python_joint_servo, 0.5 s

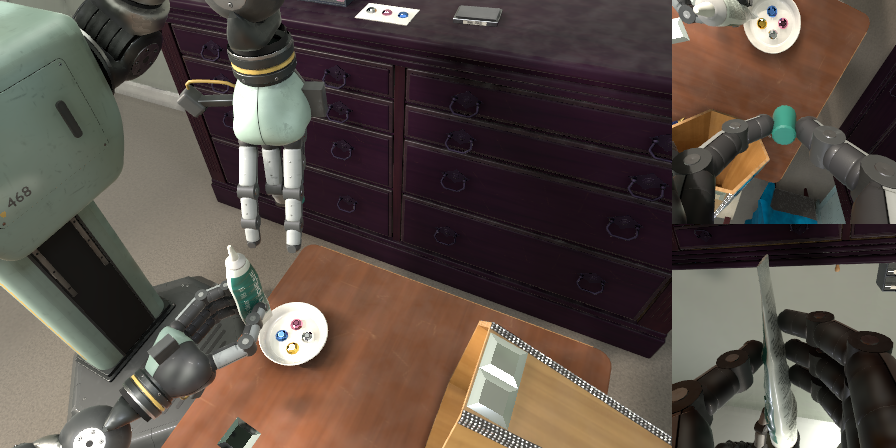R joints 66 63 -104 125 15 17 -30, 448 -7 164, 24 97 1, -97 24 -1, 11, tips 0 -21 145, 23 5 145, 0 7 146, -23 9 147. L joints 145 15 -121 96 -72 50 92, 500 81 334, 2 0 -100, -31 95 -1, 14, tips 0 17 144, 23 -83 143, 0 -14 146, -23 -87 141. Torso joints 497. Camera 757 -224 698, -37 56 -75, 88 47 -8
right.servo_j([1.149, 1.095, -1.809, 2.174, 0.268, 0.302, -0.530])
right.gripper.move(0.011)
right.move_thumb(0.000, -0.021, 0.145)
right.move_index(0.023, 0.005, 0.145)
right.move_middle(0.000, 0.007, 0.146)
right.move_ring(-0.023, 0.009, 0.147)
left.servo_j([2.537, 0.264, -2.107, 1.673, -1.255, 0.877, 1.611])
left.gripper.move(0.014)
left.move_thumb(0.000, 0.017, 0.144)
left.move_index(0.023, -0.083, 0.143)
left.move_middle(0.000, -0.014, 0.146)
left.move_ring(-0.023, -0.087, 0.141)
torso.move(0.497)

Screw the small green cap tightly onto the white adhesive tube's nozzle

right.servo_j([1.150, 1.095, -1.808, 2.175, 0.267, 0.300, -0.529])
right.gripper.move(0.000)
right.move_thumb(0.000, -0.012, 0.142)
right.move_index(0.023, 0.000, 0.143)
right.move_middle(0.000, 0.002, 0.144)
right.move_ring(-0.023, 0.002, 0.144)
left.servo_j([2.528, 0.175, -1.955, 1.724, -1.218, 0.885, 2.335])
left.gripper.move(0.000)
left.move_thumb(0.000, 0.013, 0.143)
left.move_middle(0.000, -0.006, 0.143)
left.move_ring(-0.023, -0.091, 0.138)
